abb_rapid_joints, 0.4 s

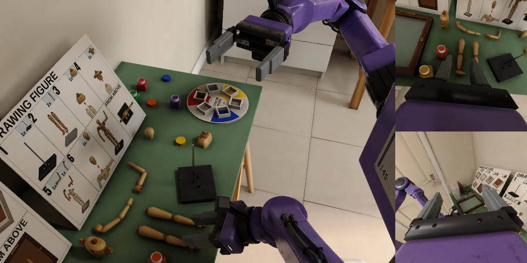R joints 148 85 64 135 108 26 -1, 447 -136 411, 61 79 -7, 78 -62 -8, 94. L joints 119 23 52 123 15 63 94, 524 5 83, 77 -27 -57, -34 -94 0, 43. Torso joints 606. Base. Camera 527 435 807, -2 -71 -71, -100 2 0
T_ROB_R: MoveAbsJ [147.6,85.1,63.7,134.6,108.1,26.1,-1.1], vmax, fine, tool0;
T_ROB_R: g_MoveTo 94.0;
T_ROB_L: MoveAbsJ [119.2,22.9,51.6,122.9,15.2,63.4,93.8], vmax, fine, tool0;
T_ROB_L: g_MoveTo 42.7;
Set_torso [605.9];
Set_base [0.0,0.0,0.0];

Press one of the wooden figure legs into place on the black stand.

T_ROB_L: MoveAbsJ [118.4,22.8,51.2,122.8,14.0,63.6,94.3], vmax, fine, tool0;
